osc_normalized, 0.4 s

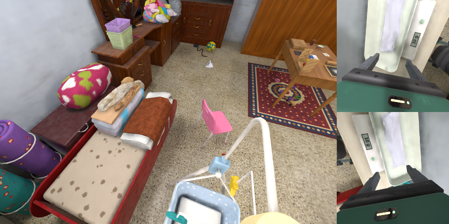R 590 -164 1087, 37 5 -93, 92 13 37, 90. L 561 48 1088, 37 5 -93, -92 -12 -37, 90. Base. Camera -408 -902 1579, 30 -58 -76, -89 -46 1

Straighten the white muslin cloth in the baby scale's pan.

[-0.008, 0.003, 0.011, 0.000, 0.000, 0.000, -0.65, -0.002, 0.001, 0.003, 0.000, 0.000, 0.000, -0.64, 0.000, 0.000, 0.000]
